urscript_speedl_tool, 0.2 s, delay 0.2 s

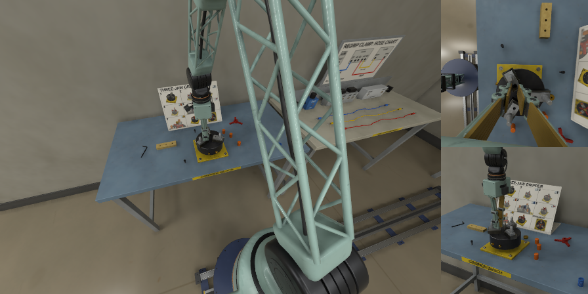R -89 599 628, 0 100 1, -16 -1 99, 19. Camera 745, 0 74 67, 100 0 0

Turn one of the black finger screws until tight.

speedl(in_tool([0.001, 0.014, 0.003, 0.00, 0.01, -1.56]), a=5)
rq_move(228)
